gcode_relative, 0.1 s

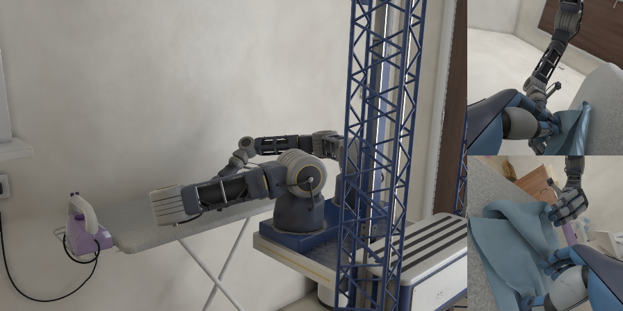R 765 -16 898, 19 27 -94, -34 92 20, 45, tips 12 10 105, 18 68 105, 3 68 105, -11 68 102. L 665 46 934, 36 -65 -67, -18 66 -73, 0, tips 11 -35 105, 19 -41 105, 4 -39 106, -10 -38 103. Camera -619 1012 1498, 76 -60 -25, -62 -79 0

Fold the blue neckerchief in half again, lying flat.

T1 G91 G1 X0.8 Y1.0 Z-0.9 A-1.9 B-0.3 C-2.5 S50.9
T1 M100 (thumb) 0.0 -1.3 -0.2
T1 M100 (ring) 0.0 1.6 -0.2
